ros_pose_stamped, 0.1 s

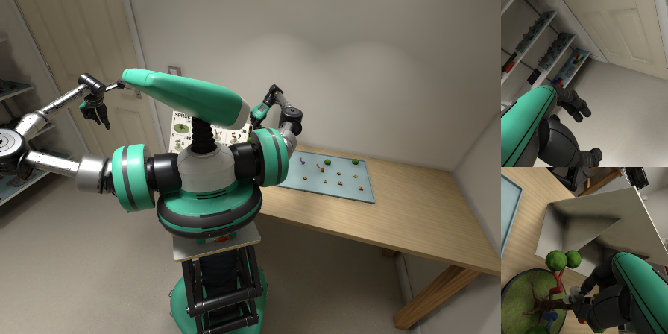R 581 -341 162, 24 20 -95, -57 82 3, 1, tips 15 36 124, 16 59 125, 7 45 62, -10 43 56, -22 42 51. L 475 369 331, 0 0 -100, -85 -53 0, 45, tips 15 -16 124, 24 -76 125, 6 -77 125, -10 -40 66, -21 -39 59. Base. Camera -538 44 835, 74 -24 -63, -28 -96 3
right_pose: {position: {x: 0.5807, y: -0.3409, z: 0.1620}, orientation: {x: -0.292, y: 0.944, z: 0.060, w: 0.143}}
right_gripper: {position: 0.0007}
right_thumb: {thumb_x: 0.0149, thumb_y: 0.0362, thumb_z: 0.1241}
right_index: {index_x: 0.0160, index_y: 0.0586, index_z: 0.1252}
right_middle: {middle_x: 0.0066, middle_y: 0.0450, middle_z: 0.0623}
right_ring: {ring_x: -0.0101, ring_y: 0.0432, ring_z: 0.0559}
right_little: {little_x: -0.0219, little_y: 0.0416, little_z: 0.0510}
left_pose: {position: {x: 0.4751, y: 0.3685, z: 0.3310}, orientation: {x: -0.875, y: 0.485, z: 0.001, w: 0.002}}
left_gripper: {position: 0.0454}
left_thumb: {thumb_x: 0.0153, thumb_y: -0.0164, thumb_z: 0.1241}
left_index: {index_x: 0.0238, index_y: -0.0764, index_z: 0.1250}
left_middle: {middle_x: 0.0063, middle_y: -0.0770, middle_z: 0.1251}
left_ring: {ring_x: -0.0102, ring_y: -0.0403, ring_z: 0.0660}
left_little: {little_x: -0.0212, little_y: -0.0387, little_z: 0.0593}
base: {forward: 0.0000, left: 0.0000, turn_left: 0.000}

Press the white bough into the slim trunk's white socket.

right_pose: {position: {x: 0.5805, y: -0.3412, z: 0.1567}, orientation: {x: -0.292, y: 0.944, z: 0.060, w: 0.143}}
right_gripper: {position: 0.0000}
right_thumb: {thumb_x: 0.0167, thumb_y: 0.0479, thumb_z: 0.1202}
right_index: {index_x: 0.0178, index_y: 0.0472, index_z: 0.1213}
right_middle: {middle_x: 0.0065, middle_y: 0.0450, middle_z: 0.0622}
right_ring: {ring_x: -0.0102, ring_y: 0.0435, ring_z: 0.0557}
right_little: {little_x: -0.0214, little_y: 0.0413, little_z: 0.0513}
left_gripper: {position: 0.0455}
left_thumb: {thumb_x: 0.0153, thumb_y: -0.0159, thumb_z: 0.1238}
left_index: {index_x: 0.0238, index_y: -0.0761, index_z: 0.1250}
left_ring: {ring_x: -0.0102, ring_y: -0.0403, ring_z: 0.0661}
left_little: {little_x: -0.0209, little_y: -0.0388, little_z: 0.0593}
